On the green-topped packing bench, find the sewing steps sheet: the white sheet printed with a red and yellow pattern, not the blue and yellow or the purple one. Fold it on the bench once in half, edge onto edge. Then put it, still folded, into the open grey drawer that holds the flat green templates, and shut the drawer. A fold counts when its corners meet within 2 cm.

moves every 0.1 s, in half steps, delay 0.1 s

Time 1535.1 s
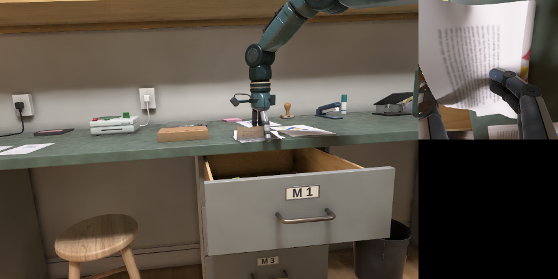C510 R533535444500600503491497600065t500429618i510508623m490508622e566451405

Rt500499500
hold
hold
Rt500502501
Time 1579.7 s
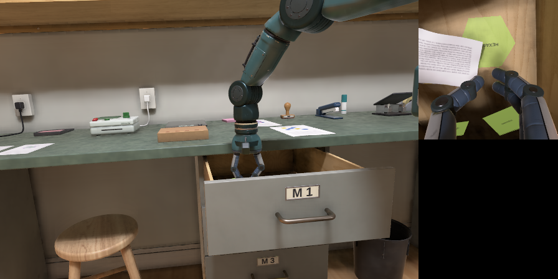C510 R519559417499600500401499515009t500488622i510511624m490511623e548463387

R524474496500536500500
R523476494499536499500
R520478494500534500500
R517480494501534499500
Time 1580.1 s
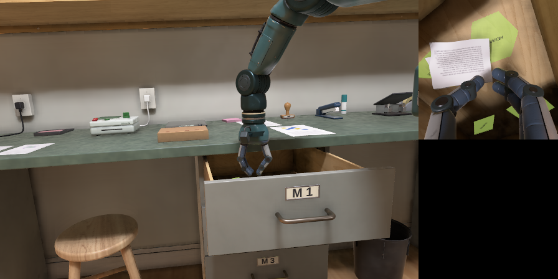C510 R523553416500600500409500542009t500488622i510511624m490511623e550456386

R516482496500536500500
R518480493500536500500
R520476492500536500500
R518476490499536499500e510476482
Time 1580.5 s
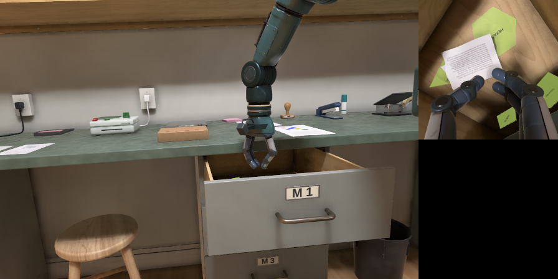C510 R527548415500600500424499565009t500488622i510511624m490511623e552451384

R517478489499534499500
R517482489500534500500
R516484490500534500500
R511488494500528500500
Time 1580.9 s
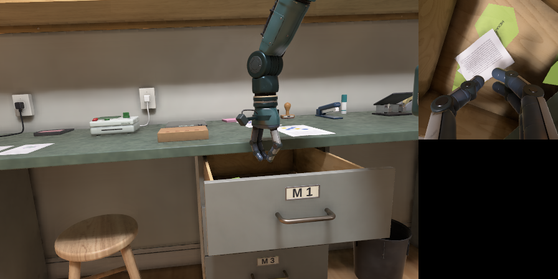C510 R530543413500600500444500583009t500488622i510511624m490511623e555446381

R507492496500520500500
R504496496500510500500
hold
hold
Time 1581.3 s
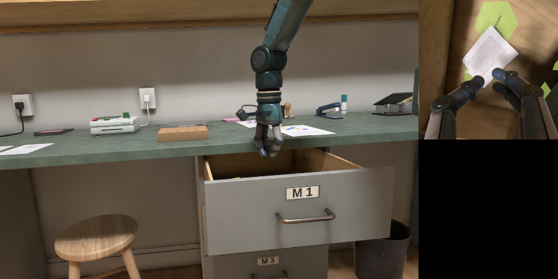C510 R532541412500600500458500591009t500488622i510511624m490511623e556444380

R504496493500492500500t500501500i500498500m500499500
R507490484500482500500t500504499i500496499m500496499
R509486477500474500500t500501500i500499500m500499500
R510484473500468500500
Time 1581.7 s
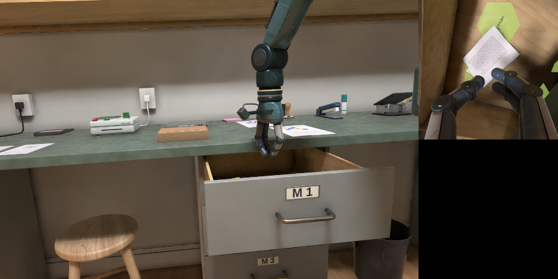C510 R532540411500600500452500588006t500489622i510510623m490510623e556442379

R511482472500466500500i500501500
R511482472500464500500
R513482470500464500500
R511482469500466500500
